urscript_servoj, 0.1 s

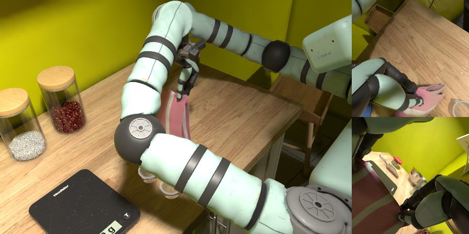R joints 99 25 -37 52 136 -86 -23, 614 75 157, -2 43 -90, -3 90 43, 0, tips 14 31 105, 18 42 106, 3 40 105. L joints 113 46 -61 84 150 -121 21, 507 67 160, -1 43 -90, -3 90 43, 0, tips 12 -30 105, 18 -42 105, 4 -42 106. Torso joints 158. Camera 43 587 666, 53 -56 -64, -75 -66 -4
servoj([1.7207, 0.4445, -0.6517, 0.9136, 2.3724, -1.5015, -0.4055]) # right
rq_move(255) # right
set_thumb([0.014, 0.031, 0.105]) # right
set_index([0.018, 0.042, 0.106]) # right
set_middle([0.003, 0.040, 0.105]) # right
servoj([1.9801, 0.8070, -1.0686, 1.4638, 2.6199, -2.1167, 0.3670]) # left
rq_move(255) # left
set_thumb([0.012, -0.030, 0.105]) # left
set_index([0.018, -0.042, 0.105]) # left
set_middle([0.004, -0.042, 0.106]) # left
set_torso([0.158])

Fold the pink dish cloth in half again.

servoj([1.7269, 0.4288, -0.6453, 0.8985, 2.3663, -1.4902, -0.4185]) # right
set_thumb([0.018, 0.065, 0.087]) # right
set_index([0.015, 0.019, 0.092]) # right
set_middle([0.005, 0.030, 0.099]) # right
servoj([1.9830, 0.8224, -1.0747, 1.4655, 2.6361, -2.1296, 0.3650]) # left
rq_move(254) # left
set_thumb([0.017, -0.067, 0.086]) # left
set_index([0.015, -0.020, 0.094]) # left
set_middle([0.004, -0.028, 0.098]) # left
